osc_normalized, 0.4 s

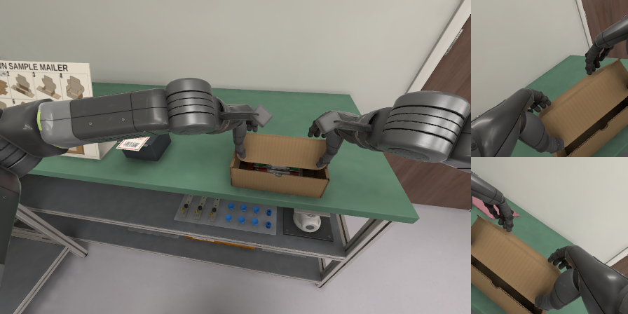R 538 -118 142, 22 18 -96, 96 11 24, 73, tips 15 5 125, 21 93 126, 4 93 125, -13 91 122, -28 92 108. L 544 50 142, 20 -20 -96, -95 19 -24, 73, tips 15 -5 125, 21 -92 126, 4 -93 126, -13 -91 122, -27 -90 109. Base. Head 9 34. Camera 164 13 447, 71 13 -69, 15 -99 -3

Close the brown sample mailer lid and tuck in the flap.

[0.005, 0.006, -0.061, 0.038, -0.218, 0.053, -0.41, 0.003, 0.015, 0.000, 0.000, -0.013, 0.000, 0.000, -0.011, 0.000, 0.000, -0.012, 0.000, -0.001, -0.012, 0.004, -0.001, -0.002, -0.059, -0.064, -0.218, -0.049, -0.42, 0.001, -0.015, -0.001, 0.000, 0.008, 0.000, 0.000, 0.011, 0.000, 0.000, 0.012, 0.000, 0.000, 0.000, 0.000, 0.000, 0.000, 0.000, 0.000, 0.000]
